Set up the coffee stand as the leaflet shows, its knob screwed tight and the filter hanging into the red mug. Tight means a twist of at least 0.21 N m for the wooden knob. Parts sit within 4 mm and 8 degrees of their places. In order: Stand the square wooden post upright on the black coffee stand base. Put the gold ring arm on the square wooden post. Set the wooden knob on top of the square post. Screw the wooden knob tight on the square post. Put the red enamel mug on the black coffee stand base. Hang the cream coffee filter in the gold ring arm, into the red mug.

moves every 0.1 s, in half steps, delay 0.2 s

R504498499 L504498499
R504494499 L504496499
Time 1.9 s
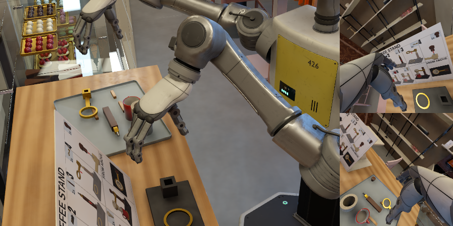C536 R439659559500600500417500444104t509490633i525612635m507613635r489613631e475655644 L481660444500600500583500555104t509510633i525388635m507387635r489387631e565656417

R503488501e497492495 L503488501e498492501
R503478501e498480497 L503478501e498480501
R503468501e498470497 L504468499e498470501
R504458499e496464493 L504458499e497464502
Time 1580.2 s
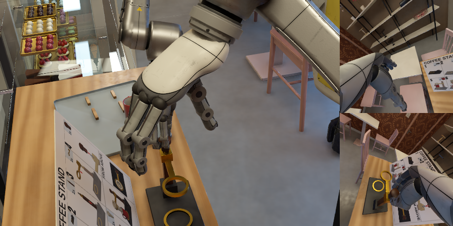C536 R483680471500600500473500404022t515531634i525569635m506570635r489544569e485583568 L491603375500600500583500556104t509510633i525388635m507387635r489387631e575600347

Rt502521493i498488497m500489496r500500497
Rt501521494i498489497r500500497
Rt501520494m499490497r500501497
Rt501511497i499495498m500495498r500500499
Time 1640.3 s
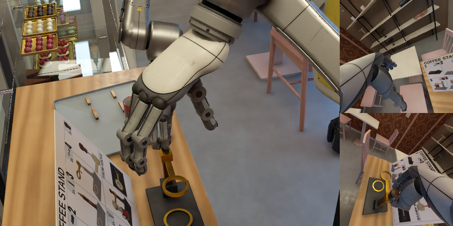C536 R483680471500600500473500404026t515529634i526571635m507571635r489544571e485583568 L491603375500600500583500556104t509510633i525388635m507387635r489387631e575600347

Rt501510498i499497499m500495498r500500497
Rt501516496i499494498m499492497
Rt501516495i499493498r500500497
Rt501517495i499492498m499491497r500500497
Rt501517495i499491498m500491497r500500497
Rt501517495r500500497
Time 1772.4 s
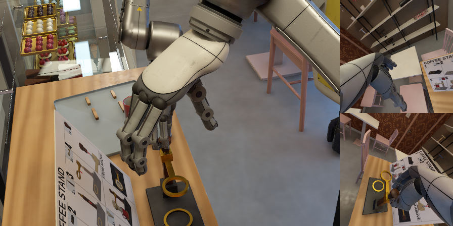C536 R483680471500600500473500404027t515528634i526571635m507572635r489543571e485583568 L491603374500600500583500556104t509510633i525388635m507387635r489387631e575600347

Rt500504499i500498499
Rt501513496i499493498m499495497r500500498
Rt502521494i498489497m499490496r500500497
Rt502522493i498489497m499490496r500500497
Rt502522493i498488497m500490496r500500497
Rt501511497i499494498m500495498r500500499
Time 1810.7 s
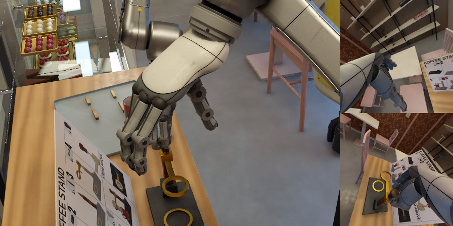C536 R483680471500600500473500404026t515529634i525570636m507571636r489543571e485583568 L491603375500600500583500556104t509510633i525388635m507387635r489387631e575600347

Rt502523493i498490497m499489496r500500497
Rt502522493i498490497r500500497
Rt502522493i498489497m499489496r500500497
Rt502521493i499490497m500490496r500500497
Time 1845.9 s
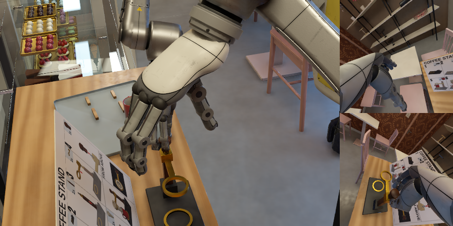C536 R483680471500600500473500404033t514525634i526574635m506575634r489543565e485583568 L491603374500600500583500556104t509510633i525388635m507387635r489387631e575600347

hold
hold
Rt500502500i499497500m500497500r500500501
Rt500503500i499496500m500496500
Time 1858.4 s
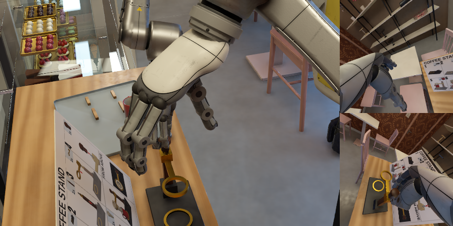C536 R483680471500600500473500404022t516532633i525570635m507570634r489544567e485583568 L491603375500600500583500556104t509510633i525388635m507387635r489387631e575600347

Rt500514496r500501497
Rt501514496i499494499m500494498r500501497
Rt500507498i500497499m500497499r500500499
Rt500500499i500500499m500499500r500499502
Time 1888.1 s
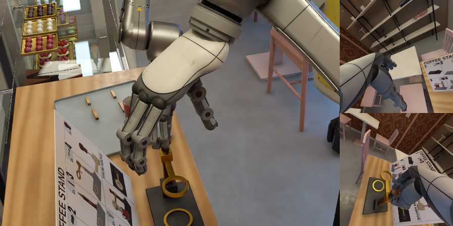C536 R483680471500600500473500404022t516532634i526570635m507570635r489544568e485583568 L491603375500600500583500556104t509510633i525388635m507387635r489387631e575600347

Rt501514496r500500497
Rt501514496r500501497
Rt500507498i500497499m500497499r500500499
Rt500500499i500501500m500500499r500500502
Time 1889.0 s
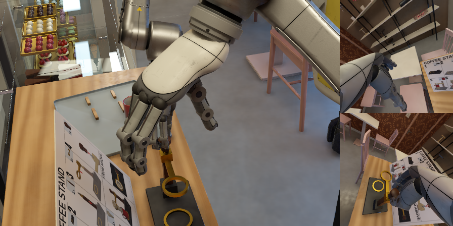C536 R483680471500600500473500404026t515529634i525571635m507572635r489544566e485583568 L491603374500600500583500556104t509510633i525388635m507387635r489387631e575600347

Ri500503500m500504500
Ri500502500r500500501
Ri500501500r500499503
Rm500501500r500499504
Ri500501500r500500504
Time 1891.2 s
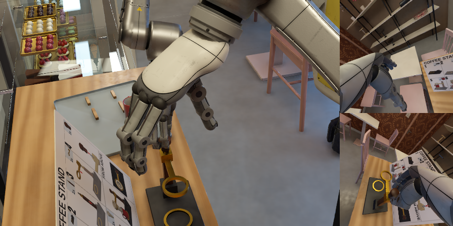C536 R483680471500600500473500404022t515532634i525570635m507570635r489544566e485583568 L491603375500600500583500556104t509510633i525388635m507387635r489387631e575600347

Rt500508498i499497499m500496498r500500499
Rt500500499i500501500m499500500r500500502
Rt500499500m500501500
Ri500501500m500501500
Rt500500501i500501500m500501500
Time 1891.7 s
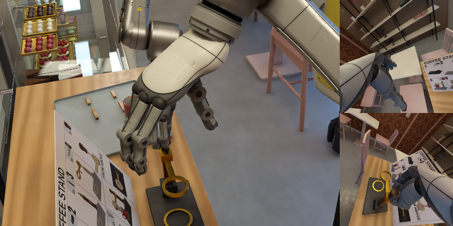C536 R483680471500600500473500404024t515531634i525570635m507570635r489544564e485583568 L491603375500600500583500556104t509510633i525388635m507387635r489387631e575600347

Rt500500499i500502500m500502500
Rt500497499i500504500m500504500
Rt499496499i500503500
Rt500497500
Ri500501500m500502500r500499502
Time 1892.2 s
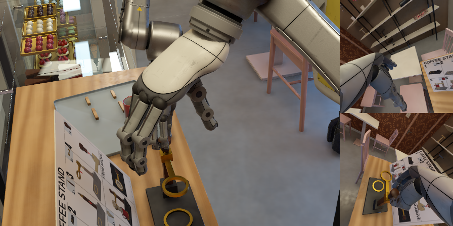C536 R483680471500600500473500404030t515528634i525574635m507574635r489544566e485583568 L491603374500600500583500556104t509510633i525388635m507387635r489387631e575600347

Ri500501500r500499504
Rr500500504
Rt500499500i500501500r500500503
hold
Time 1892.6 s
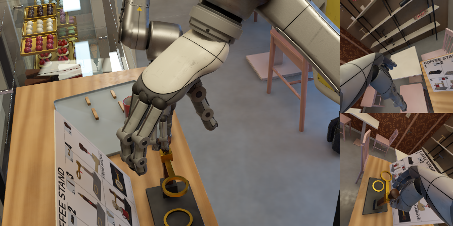C536 R483680471500600500473500404035t514525634i525575635m507576635r489543569e485583568 L491603374500600500583500556104t509510633i525388635m507387635r489387631e575600347

Rt500502500i500498500m500497500r500500501
Rt501504500i500497500m500496500r500500501
Ri500497500m500496500
Ri500497500m500496500
Rt500502500i500497500m500496500
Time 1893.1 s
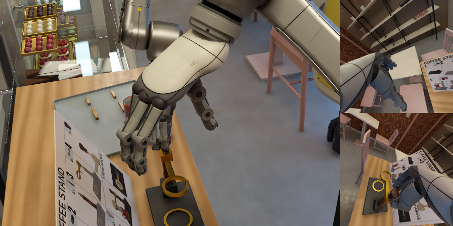C536 R483680471500600500473500404030t515528634i525574635m507574635r489543571e485583568 L491603374500600500583500556104t509510633i525388635m507387635r489387631e575600347

Rt500502500i500497500
Rt500503500i500497500m500500501
Rt500505499i500499500m500498499r500500499
Rt500509498i499497499m500495498r500500497
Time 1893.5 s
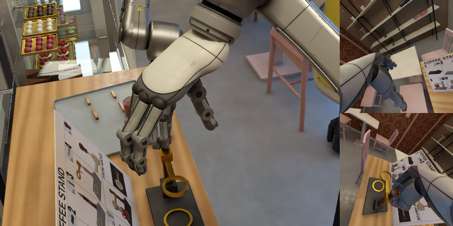C536 R483680471500600500473500404025t515529634i526570635m507571636r489543571e485583568 L491603374500600500583500556104t509510633i525388635m507387635r489387631e575600347

Rt501511497i499496499m500493497
Rt501513496i499495498m500493497r500500497
Rt501514496i499494498m499493497r500500497
Rt501516496i499493498m499491497r500500497
Rt501516496r500500497
Rt501516496i499493498r500501497
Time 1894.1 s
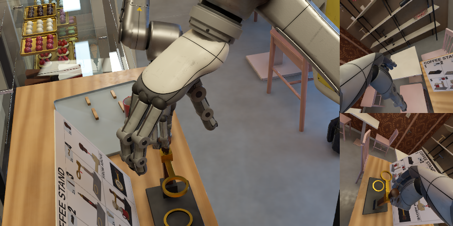C536 R483680471500600500473500404022t515531633i525569635m506569635r489543566e485583568 L491603375500600500583500556104t509510633i525388635m507387635r489387631e575600347

Rt500508498i500496499m500496498r500500499
Rt500500499i500500499m500500499r500500502
Rt500499500i500501500m500501500
Rm500501500
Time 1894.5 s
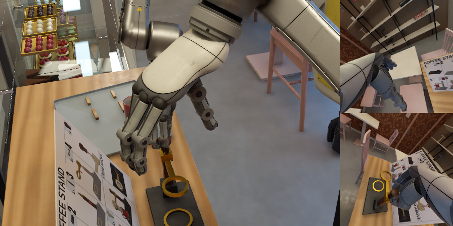C536 R483680471500600500473500404023t515530634i525569635m506570635r489544565e485583568 L491603375500600500583500556104t509510633i525388635m507387635r489387631e575600347

Rt500499500i500501500m500501500
Ri500502500m500502500
Rt500497500i500503500m500503500
hold
Ri500502500m500503500r500500501
Ri500502500m500503500r500500503
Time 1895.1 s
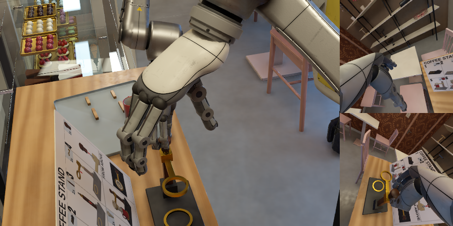C536 R483680471500600500473500404030t515527634i525573635m506573635r489544566e485583568 L491603374500600500583500556104t509510633i525388635m507387635r489387631e575600347

Rt500499500r500500504
Ri500502501
Rr500500502
hold
Rt500502500i500498500m501497500r500500501
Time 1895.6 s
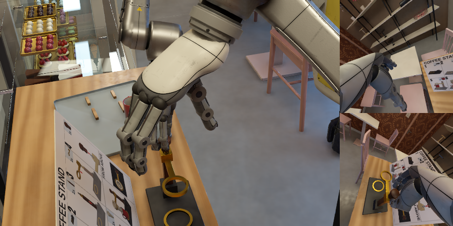C536 R483680471500600500473500404035t515526634i525576636m506576635r489543571e485583568 L491603374500600500583500556104t509510633i525388635m507387635r489387631e575600347

Rt500503501i500495500m501496501
Ri500495500
Rt500503500i500495500m500495500
Rt501505500
Rt501507498i500497499m499496498r500500499
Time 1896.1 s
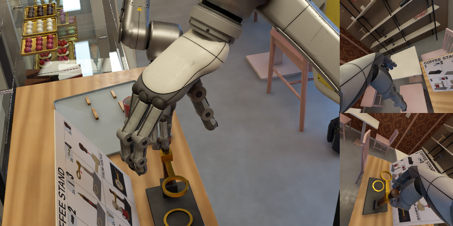C536 R483680471500600500473500404027t515528634i525571636m507572636r489544571e485583568 L491603374500600500583500556104t509510633i525388635m507387635r489387631e575600347

Rt501515496i499493498m499493497r500500497
Rt502523493i499489497m499489496
Rt502521493m500490496r500500497
Rt502521494r500500497
Rt501520494m500491497r500500497
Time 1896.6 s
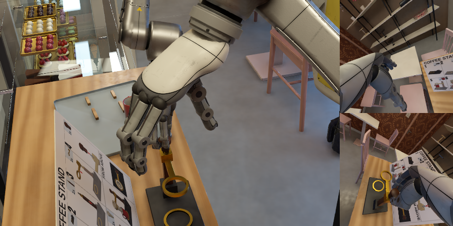C536 R483680471500600500473500404022t515531634i526569635m506569635r489544568e485583568 L491603375500600500583500556104t509510633i525388635m507387635r489387631e575600347

Rt501518495i498491497m500492497r500500497
Rt501516496i498492498m500493498r500501497
Rt500508498i499496499m500496499r500500499
Rt500501500i501500500m500499500r500500502
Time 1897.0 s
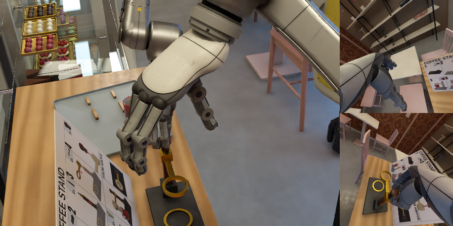C536 R483680471500600500473500404022t515531634i526569635m507569635r489544564e485583568 L491603375500600500583500556104t509510633i525388635m507387635r489387631e575600347

Rt500500499m500500499
Rt500500499i500501500m500501500
Rt500500499
Rt500499500i500502500m500502500
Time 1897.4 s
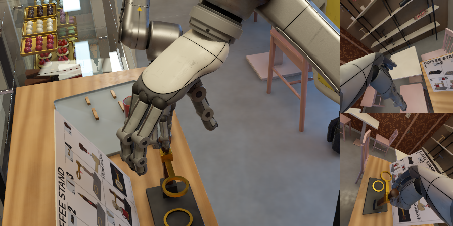C536 R483680471500600500473500404025t515529634i526570636m507570635r489544566e485583568 L491603374500600500583500556104t509510633i525388635m507387635r489387631e575600347

Rt499496501i500505500m500505500
Rt499495501i500506500m500507500r500500502
Rt499497500m500504500r500500504
hold
Rr500500503
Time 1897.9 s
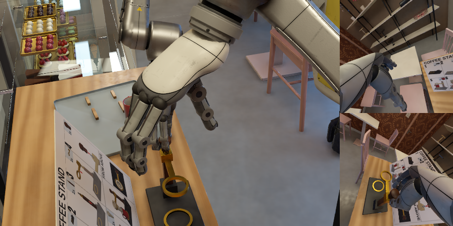C536 R483680471500600500473500404035t514525634i526575636m507576635r489544567e485583568 L491603374500600500583500556104t509510633i525388635m507387635r489387631e575600347

hold
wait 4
Rt500503500i499496500m500497500
Rt501504500i499494500m500495500
hold
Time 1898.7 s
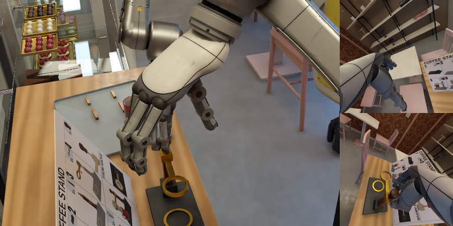C536 R483680471500600500473500404035t514525634i526576636m507576635r489544571e485583568 L491603374500600500583500556104t509510633i525388635m507387635r489387631e575600347

Rt501504500i500496500m500495500
hold
Rt500499500i500499500m500501500
Rt500507498i500495498m500497498r500500499
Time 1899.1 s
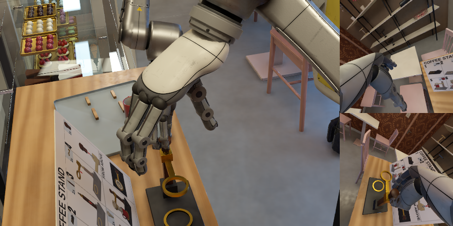C536 R483680471500600500473500404025t515529634i526569635m507571635r489544571e485583568 L491603374500600500583500556104t509510633i525388635m507387635r489387631e575600347

Rt501517495i499491497m500493497r500500497
Rt502520494i499490497m500491497
Rt501515496i499493498m500494498r500500497
Rt501515496i499492498m499494498r500500497
Rt501515496m499493498r500500497
Rt501516496r500500497
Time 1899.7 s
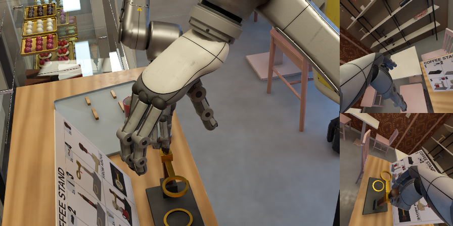C536 R483680471500600500473500404022t515531633i526568635m507569634r489544567e485583568 L491603375500600500583500556104t509510633i525388635m507387635r489387631e575600347

Rt501516496r500501497
Rt501516496r500501497
Rt500508498i499496499m500497499r500500499
Rt500499500i500499500m500499500r500499502
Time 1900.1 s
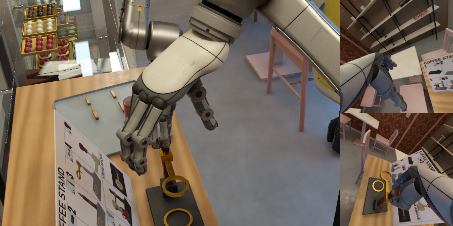C536 R483680471500600500473500404022t515531634i526568635m506569635r489545563e485583568 L491603375500600500583500556104t509510633i525388635m507387635r489387631e575600347

Ri500501500m500501500
hold
Rt500500499i500501500m500501500
Rt500499500i500501500m500502500
Rt499496500i500504500m500505500
hold
Ri500505500r500500502
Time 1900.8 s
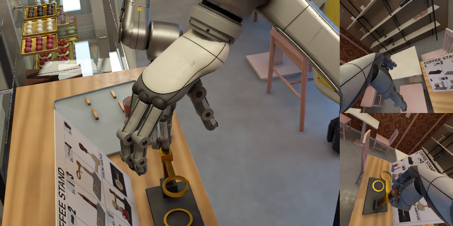C536 R483680471500600500473500404027t515528634i526570635m506571635r489544565e485583568 L491603375500600500583500556104t509510633i525388635m507387635r489387631e575600347

Rt500499500m500502500r500500504
Rr500500505
Ri499501500
Rr500500502
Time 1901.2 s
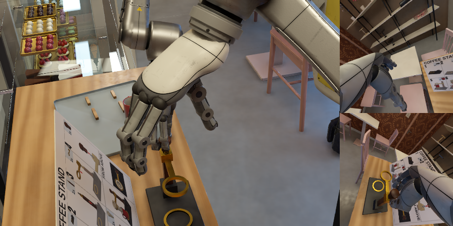C536 R483680471500600500473500404035t514525634i526576635m506576635r489544568e485583568 L491603374500600500583500556104t509510633i525388635m507387635r489387631e575600347

Rr500500501
Rt500503500i500496500m501497500r500500501
Rt501504500i500495500m501496500
Ri500495500m500496500
Rt500503500i500495500m500496500
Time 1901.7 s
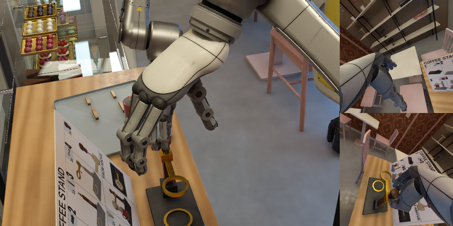C536 R483680471500600500473500404032t515526634i525574635m507575635r489544571e485583568 L491603374500600500583500556104t509510633i525388635m507387635r489387631e575600347

Rt500503500i500497500m500496500
hold
Rt500506499i500496499m500498499r500500499
Rt501515496i499492497m499494497r500500497
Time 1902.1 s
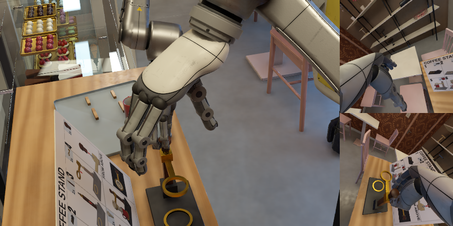C536 R483680471500600500473500404025t515529634i526569636m507570635r489544571e485583568 L491603374500600500583500556104t509510633i525388635m507387635r489387631e575600347

Rt502523493i498489496m499490496
Rt502521493r500500497
Rt502522493i498488497m500490497r500500497
Rt502522493r500500497
Rt501521493r500500497
Rt501520494i499489497m500492497r500501497
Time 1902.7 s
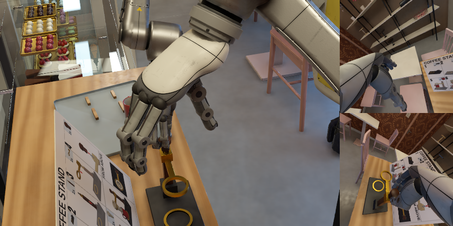C536 R483680471500600500473500404021t515531634i525568635m506569635r489544567e485583568 L491603375500600500583500556104t509510633i525388635m507387635r489387631e575600347

Rt501517495i499491497m500493497r500501497
Rt500509498i499496499m500496499r500500499
Rt500501500i499500500m500499500r500499502
Rt500499500i499501500m500501500
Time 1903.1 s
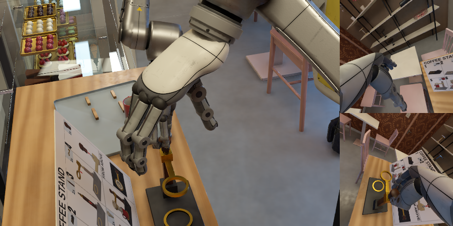C536 R483680471500600499473499404022t515530634i526568635m507569635r489544563e485583568 L491603374500600500583500556104t509510633i525388635m507387635r489387631e575600347

Ri500501500
Ri500501500m500501500
Rt500500499i500501500m500501500
Rt499496500i500505500m500506500
Rt499494500i500506500m500507500r500500503
Rm500505500r500500504
Rt500499500r500500505
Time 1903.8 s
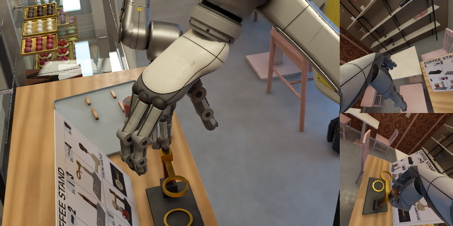C536 R483680471500600500473500404030t515527634i525573636m507574635r489544565e485583568 L491603374500600500583500556104t509510633i525388635m507387635r489387631e575600347

hold
Rr500500502
hold
hold
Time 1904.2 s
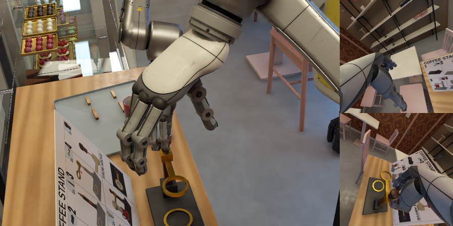C536 R483680471500600500473500404036t514524634i525576636m507577635r489543571e485583568 L491603375500600500583500556104t509510633i525388635m507387635r489387631e575600347

Rt500503500i500495499m500497500
Rt501504500i500494499m500495500
Ri500495500
Rt500503500i500496500m500495500
Rt500503500m500496500
hold
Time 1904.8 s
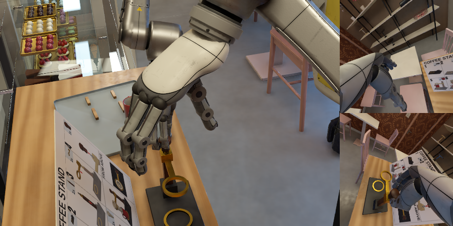C536 R483680471500600500473500404028t515528634i525571635m507572635r489543571e485583568 L491603374500600500583500556104t509510633i525388635m507387635r489387631e575600347

hold
Rt501512497i499494498m500495497r500500498
Rt502521494i499490497m500491496r500500497
Rt502522493i498489497m500490496r500500497
Rt502522493i498488497m499489496r500500497
Rt501511497i499494498m500495498r500500499
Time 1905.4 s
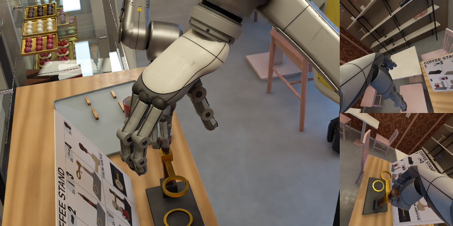C536 R483680471500600500473500404022t515531634i526569635m507569635r489543569e485583568 L491603375500600500583500556104t509510633i525388635m507387635r489387631e575600347

Rt500499500i500500499m500501500r500500502
Ri500501500r500500502
Rt500499500i500501500m500501500
Ri500501500m500501500
Rt500499500i500501500m500501500
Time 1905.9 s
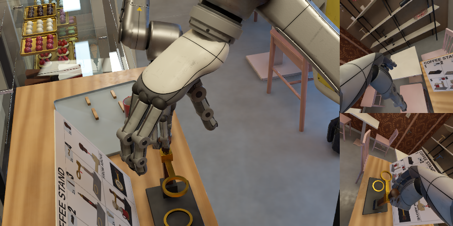C536 R483680471500600500473500404026t515529634i526570635m507571635r489543569e485583568 L491603374500600500583500556104t509510633i525388635m507387635r489387631e575600347

Rt499497500i500504500m500504500
Rt499496500
Rt500497500i500504500m500504500r500500501
Rt500499500
Ri500502500r500500502
Rm500501500
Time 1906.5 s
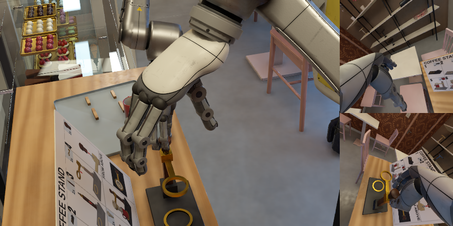C536 R483680471500600500473500404035t514525634i526576635m507576635r489543570e485583568 L491603374500600500583500556104t509510633i525388635m507387635r489387631e575600347

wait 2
Rt500503500i500498500m500497500
Rt501504500i500496500m500496500
Rm500496500
Rt500503500i500496500m500496500
Rt500503500i500496500m500496500
Rt500499500i500501500m500501500
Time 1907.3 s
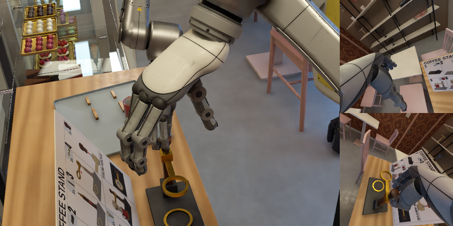C536 R483680471500600500473500404028t515528634i526573635m507573635r489543571e485583568 L491603374500600500583500556104t509510633i525388635m507387635r489387631e575600347

Rt500507498i499498499m500497498r500500499
Rt501517495i499494498m500493497r500500497
Rt502519495i499492498m500491497
Rt501518495i499492498r500500497
Rt501519495i499492498m499491497r500500497
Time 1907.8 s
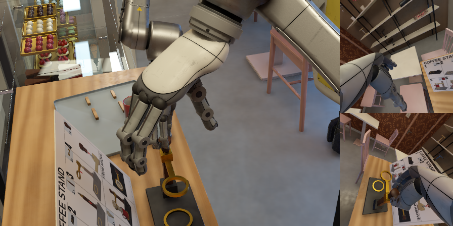C536 R483680471500600500473500404023t515531633i525570634m507570634r489544570e485583568 L491603375500600500583500556104t509510633i525388635m507387635r489387631e575600347

Rt501519494i499491498m499490497r500500497
Rt501520494r500500497
Rt501520493i498491497r500501497
Rt501520493r500501497
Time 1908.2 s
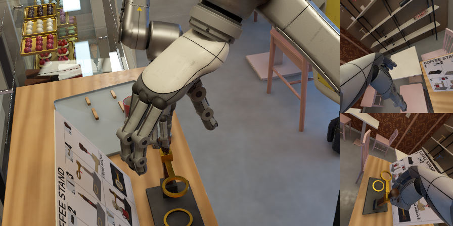C536 R483680471500600500473500404022t516532633i526569635m506569634r489544566e485583568 L491603375500600500583500556104t509510633i525388635m507387635r489387631e575600347

Rt501511497i499495499m500495498r500500499
Rt500500501i501500500m500499500r500499502
Rt500499500i501501500m500501500
Rm500501500
Rt500500499i500501500m500501500
Ri500502500m500502500
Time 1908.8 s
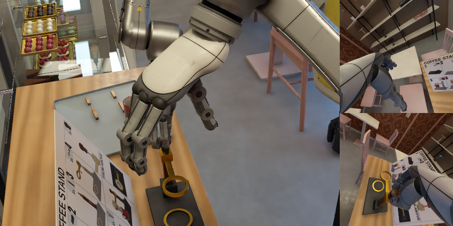C536 R483680471500600500473500404026t515529634i526570635m506571635r489543565e485583568 L491603374500600500583500556104t509510633i525388635m507387635r489387631e575600347

Rt499497500i500504500m500505500
Rt499496500
Rm500502500
Rt500499500i500502500m500501500r500500503
Rm500501500r500500504
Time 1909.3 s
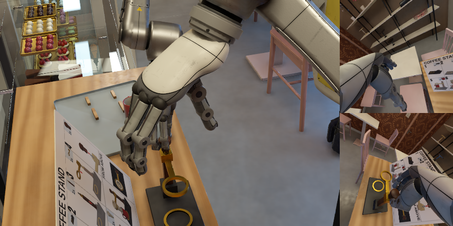C536 R483680471500600500473500404033t514525634i526574635m506575635r489543565e485583568 L491603374500600500583500556104t509510633i525388635m507387635r489387631e575600347

Rt500500501r500500505
hold
Ri499501500r500500502
Rt500503500i499498501m500497500r500500501
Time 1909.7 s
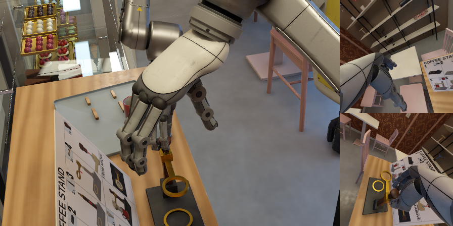C536 R483680471500600500473500404035t514525634i526576635m506576635r489543570e485583568 L491603374500600500583500556104t509510633i525388635m507387635r489387631e575600347

Rt501506500i500497501m500496501r500500501
Rt501506500m500496501
Rt501505500i500494500m500495500
Rt500503499i500498499m500499499
Rt501510497i499495499m500496498r500500498
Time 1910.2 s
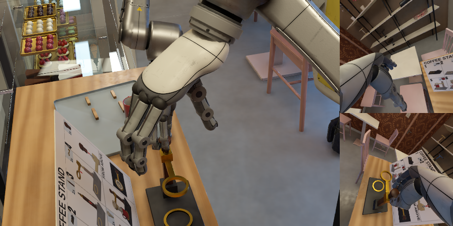C536 R483680471500600500473500404027t515529635i526573636m506572636r489543571e485583568 L491603375500600500583500556104t509510633i525388635m507387635r489387631e575600347

Rt501514495i499495498m500495497r500500497
Rt501517495i499493498m500493497r500500497
Rt502521493i499491497m500491496r500500497
Rt502521493r500500497
Rt502522493i498490497m500490497r500500497
